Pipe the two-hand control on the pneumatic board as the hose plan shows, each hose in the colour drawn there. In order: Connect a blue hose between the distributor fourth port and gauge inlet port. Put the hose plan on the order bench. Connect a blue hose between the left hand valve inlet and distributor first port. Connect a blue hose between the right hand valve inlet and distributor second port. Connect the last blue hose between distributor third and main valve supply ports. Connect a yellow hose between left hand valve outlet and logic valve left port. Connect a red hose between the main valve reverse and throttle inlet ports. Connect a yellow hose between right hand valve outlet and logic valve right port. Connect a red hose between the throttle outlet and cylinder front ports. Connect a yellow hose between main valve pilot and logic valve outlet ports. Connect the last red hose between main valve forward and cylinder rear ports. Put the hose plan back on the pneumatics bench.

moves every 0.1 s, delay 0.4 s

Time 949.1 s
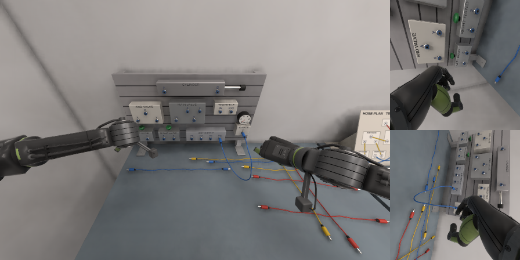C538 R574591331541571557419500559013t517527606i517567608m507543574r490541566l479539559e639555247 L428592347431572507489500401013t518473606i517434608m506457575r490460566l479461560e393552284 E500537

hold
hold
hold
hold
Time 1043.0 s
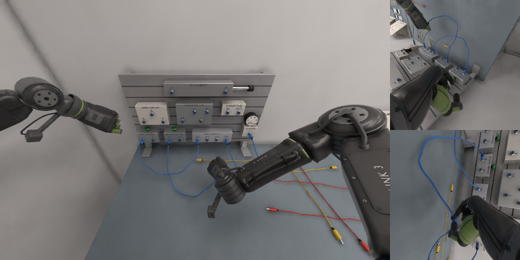C538 R535623334555571544432508573004t517531606i519556608m507545563r489543556l478542551e589542304 L420574354469562572414450506013t517473607i517433608m506457574r490459566l479461560e377542259 E500537

R501499499500500500500t500501498r500500501
hold
hold
Re505509499
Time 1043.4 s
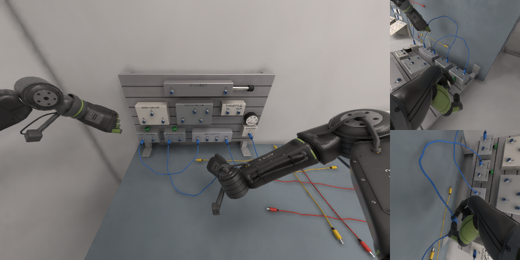C538 R534621337551571549425509566004t517531606i519556608m507545562r490543556l478542551e593543303 L420574354469562572414450506013t517473607i517433608m506457574r490459566l479461560e377542260 E500537

Re512522497
Re516530495
R502500499e515532494
Re512532493
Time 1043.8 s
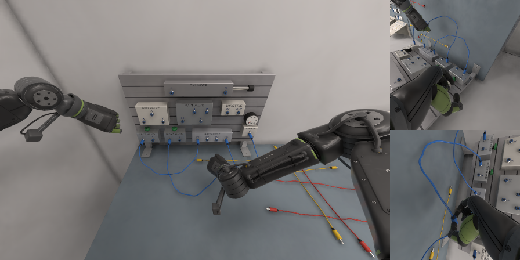C538 R534621338551571549425509565004t517531606i519555608m507545563r490543557l478542551e593543303 L420574354469562572414450506013t517473607i517433608m506457574r490459566l479461560e377542260 E500537

Re511531492
Re508528492
hold
hold
